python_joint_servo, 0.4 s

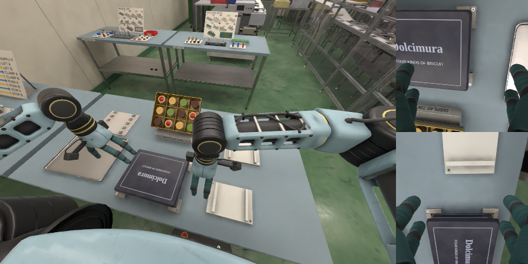R joints 94 10 -93 116 92 -86 -76, 296 45 1001, 1 1 -100, -100 -2 -1, 100, tips 19 -58 131, 19 58 131, -19 58 131, -19 -58 131. L joints 107 112 -102 136 95 -94 -64, 288 376 1009, 1 -13 -99, -2 99 -13, 112, tips 19 66 131, 19 -66 131, -19 -66 131, -19 66 131. Torso joints 732. Base. Head 15 50. Camera 126 21 1428, 62 16 -77, 26 -97 0
right.servo_j([1.646, 0.183, -1.619, 2.019, 1.613, -1.502, -1.332])
right.gripper.move(0.100)
right.move_thumb(0.019, -0.058, 0.131)
right.move_index(0.019, 0.058, 0.131)
right.move_middle(-0.019, 0.058, 0.131)
right.move_ring(-0.019, -0.058, 0.131)
left.servo_j([1.870, 1.958, -1.785, 2.366, 1.657, -1.632, -1.117])
left.gripper.move(0.112)
left.move_thumb(0.019, 0.066, 0.131)
left.move_index(0.019, -0.066, 0.131)
left.move_middle(-0.019, -0.066, 0.131)
left.move_ring(-0.019, 0.066, 0.131)
torso.move(0.732)
base.move(0.000, 0.000, 0.000)
head.move(0.259, 0.872)

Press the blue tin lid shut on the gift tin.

right.servo_j([1.655, 0.199, -1.605, 2.030, 1.634, -1.520, -1.338])
left.servo_j([1.875, 1.958, -1.761, 2.351, 1.673, -1.662, -1.131])
